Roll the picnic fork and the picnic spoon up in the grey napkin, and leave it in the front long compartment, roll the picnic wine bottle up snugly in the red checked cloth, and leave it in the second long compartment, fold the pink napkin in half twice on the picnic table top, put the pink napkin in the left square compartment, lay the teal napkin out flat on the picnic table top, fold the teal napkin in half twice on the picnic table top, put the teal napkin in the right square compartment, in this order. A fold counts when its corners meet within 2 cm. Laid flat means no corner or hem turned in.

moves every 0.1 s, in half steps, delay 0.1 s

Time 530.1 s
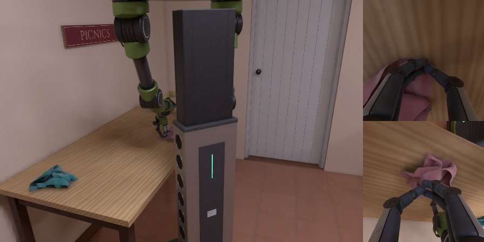C520 R501649688467594500505502400000t500494643i512505645m488505645e553594591 L465673672502600500421501562000t500511646i512495647m488495647e461584583

Lt500493498i500504498m500503498
Lt500490497i500506497m500505497
hold
Li500507497
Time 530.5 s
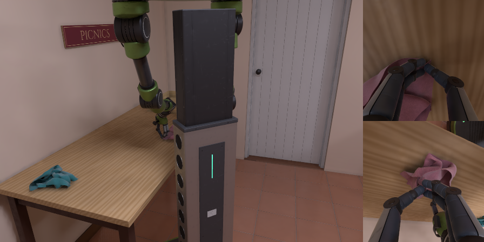C520 R501649688467594500505502400000t500494643i512505645m488505645e553594591 L465673672502600499421502562000t500509645i512496647m488497646e461584583

Lt500492497
Lt500491496
R500498498500498500500 L498504496t500487494i500511495m500508496
L498502494t500485493i500513494m500509495
L498498494502502500500
R498496498500498500500 L498492494504502500500
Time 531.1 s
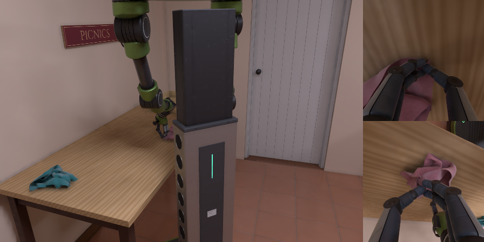C520 R501649688467594500506501400000t500494643i512505645m488505645e553594591 L465673672502600500421502562000t500508645i512496647m488500645e461585583

R498494498502498500500 L496484494506502498500
R500492496502496500500 L492476494508504498500
R500488496 L488470492508504498500
R500484498502496500500 L486466490510504498500
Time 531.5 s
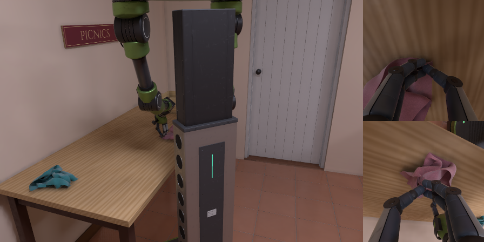C520 R501648688467594500507502400000t500494643i512505645m488505645e553594590 L464670672503600503423500563000t500507645i512496647m488500644e460587578

R498482498502496502500 L484460490510504498500
R498480498502496502500 L480454488510506496500
R496474498 L474446486510508496500
R496468498502496500500 L466440484510508494500
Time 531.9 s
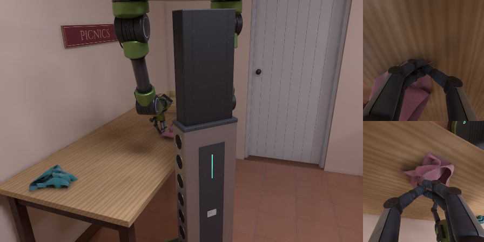C520 R501645688466594500509503400000t500494643i512505645m488505645e553594590 L461662670505600509425498566000t500507645i512496647m488500644e457590570

R492460498 L460434482510508494500
R490454498502496500500 L454428481508508494500
R488446500 L452424483508508494500
R486444500504496500500 L448422485508508496500
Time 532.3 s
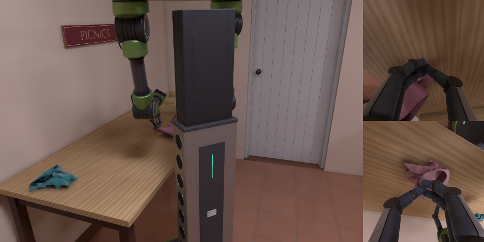C520 R499638688466594500511504401000t500494643i512505645m488505645e553594591 L454651668509599514428497569000t500507645i512496647m488500644e454592562

R486440500 L448420485510508496500
R486438500 L450418483510506494500
R488438500502498502500 L454418483508506494500
R488440498502496502500 L460420484508506496500
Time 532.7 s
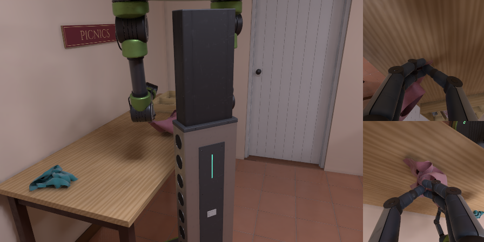C520 R497628689466594501512506401000t500494643i512505645m488505645e552594593 L445638666513597518430495572000t500507645i512496647m488500644e453593557

R488440498 L460422486506506498500
R486440500 L460422488506504498500
R486438500502498500500 L462420490504504498500
R484436500 L464420492506504498500
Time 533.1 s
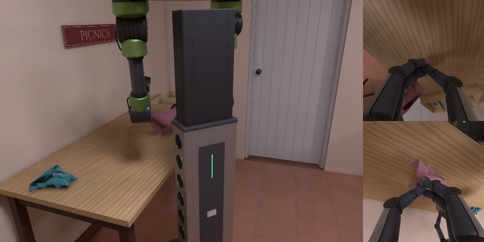C520 R495618689466594502514507401000t500494643i512505645m488505645e550593596 L439624664515597522432494573000t500507645i512496647m488500644e452593556

R484434498502498500500 L464420492504504498500
R484430498 L466420490504504498500
R484430498500498500500 L466418490504504498500
R484430502500496500500 L468418490506504498500
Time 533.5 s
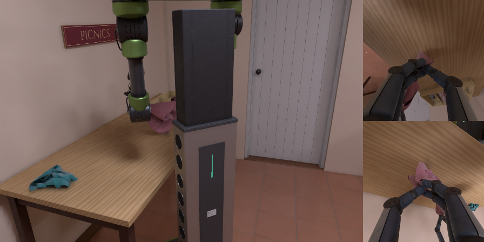C520 R492607689465594502515508401000t500494643i512505645m488505645e548593600 L433611663516596524434493575000t500507644i512496647m488500644e450592558

R484430500t500510496 L468418492506504498500
R482428500502498500500 L466418492506504498500
R482428498502498500500 L470418492504504498500
R482430498 L474422492504504498500
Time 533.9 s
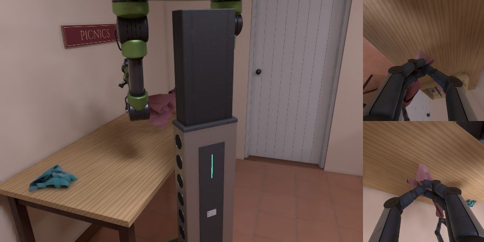C520 R489596690466594502516508402000t500494643i512506645m488506645e544592606 L427598662518595527436491576000t500507644i512496647m488500644e448592563

R486438498m500492497 L478432492504504498500
R488446498500498500500 L482442494
R492458498t500510495 L486454496502502498500
R494466498 L490462496
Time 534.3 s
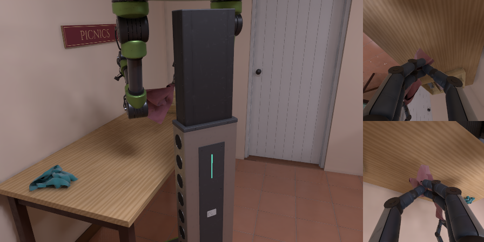C520 R487586690465594502517509402000t500494643i512506645m488506645e541590612 L424588661520594528437490577000t500507644i512496647m488500644e445590568

hold
R500488498 L498486498500502500500
R500494498502500500500
hold
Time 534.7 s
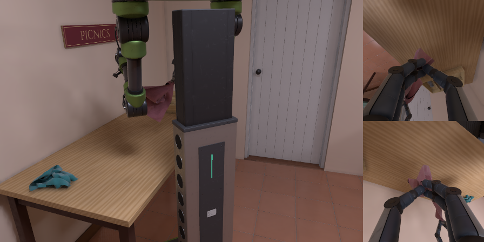C520 R486584690465594502517509402000t500494643i512506645m488506645e540589614 L423585661520594528437490577000t500507644i512496647m488500644e444590570

hold
hold
hold
hold
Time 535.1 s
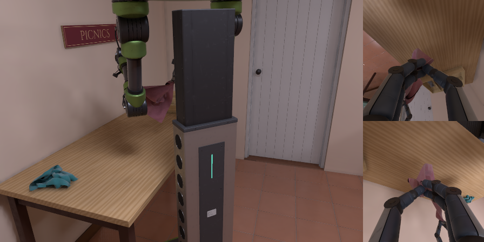C520 R486584690466594503517509402000t500494643i512506645m488506645e540589613 L423585661520594528438490578000t500507644i512496647m488500644e444589570

hold
hold
Lm500507497
hold
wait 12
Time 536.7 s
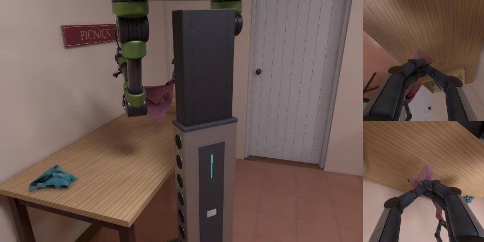C520 R486584690466594503517509402000t500494643i512506645m488506645e540589613 L423585661520594528438490578000t500506644i512496647m488500645e444589570

R504502510 L504500510
R508506524 L506500524
R512514542 L509504544
R515520554 L511508558500500502500
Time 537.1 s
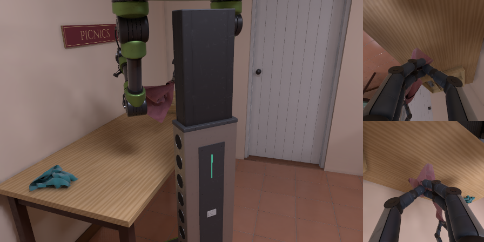C520 R487585693466594503517509402000t500494643i512506645m488506645e540589615 L424585665520594528438490577000t500506644i512496647m488500645e444589572

R519530562 L513518570
R521536562 L513524576502500504500
R517544548502500502500 L511530570
R514550530 L509534558502498504500
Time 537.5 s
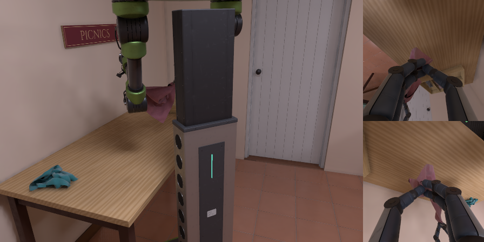C520 R490591704465594503518509402000t500494643i512506645m488506645e541588619 L426589677519594528438490578000t500506644i512496647m488500645e444586579

R510556508504502500500 L504538540
R508562490504502498500 L504542522500500504500
R506570476 L500550508500500504500
R508576466504500498500 L500562498500500504500
